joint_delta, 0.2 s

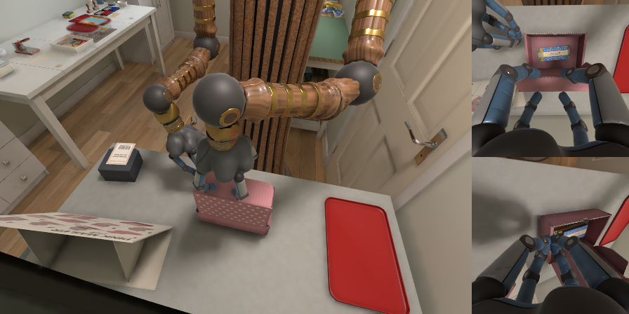R joints -3 -12 7 110 28 -91 -47, 484 -147 114, 13 44 -89, 67 62 41, 0, tips 0 -9 179, 9 0 180, 0 9 180, -9 0 180. L joints 9 37 -53 86 39 -115 5, 608 -29 267, -19 0 -98, -68 72 13, 62, tips 0 41 179, 41 0 179, 0 -41 179, -41 0 179. Torso joints 616. Base. Camera 948 48 751, -65 -11 -75, -20 98 3

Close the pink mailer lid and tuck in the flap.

Rt500531477i456500462m500455462r544500463 L499501500499500499501499t500500500i499500500m500500500r500500500 B500500500
